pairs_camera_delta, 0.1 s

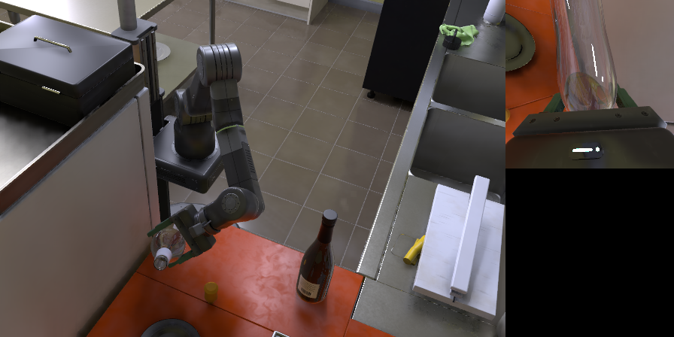R -218 193 1210, -82 49 30, -53 -84 -8, 79. Camera 1106, 7 -73 -68

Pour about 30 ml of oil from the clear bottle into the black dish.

position x=+1 y=+7 z=-8 rotation rx=+5.8 ry=-1.2 rz=-2.8 grip=-10
